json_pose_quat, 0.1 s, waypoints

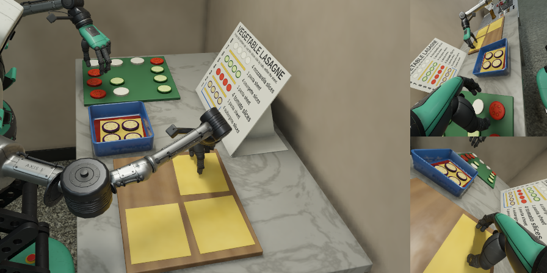R 624 -170 37, 0 1 -100, 11 99 1, 62, tips 15 9 124, 24 85 125, 6 85 125, -10 40 66, -21 39 60. L 399 302 123, 1 -1 -100, -57 82 -1, 61, tips 15 -8 124, 24 -85 125, 6 -85 125, -10 -40 66, -21 -40 59. Base. Camera 317 -1045 771, 28 77 -57, 95 -30 6
{"right": {"position": [0.624, -0.170, 0.037], "rotation": [0.002, 0.054, 0.999, 0.005], "gripper": 0.062, "thumb": [0.015, 0.009, 0.124], "index": [0.024, 0.085, 0.125], "middle": [0.006, 0.085, 0.125], "ring": [-0.010, 0.040, 0.066], "little": [-0.021, 0.039, 0.060]}, "left": {"position": [0.399, 0.302, 0.123], "rotation": [0.001, -0.299, 0.954, -0.007], "gripper": 0.061, "thumb": [0.015, -0.008, 0.124], "index": [0.024, -0.085, 0.125], "middle": [0.006, -0.085, 0.125], "ring": [-0.010, -0.040, 0.066], "little": [-0.021, -0.040, 0.059]}, "base": [0.000, 0.000, 0.000]}

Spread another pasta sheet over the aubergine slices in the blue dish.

{"right": {"position": [0.624, -0.170, 0.033], "thumb": [0.015, 0.008, 0.124]}, "left": {"position": [0.399, 0.301, 0.123], "gripper": 0.062, "little": [-0.022, -0.040, 0.058]}, "base": [0.000, 0.000, -0.001]}
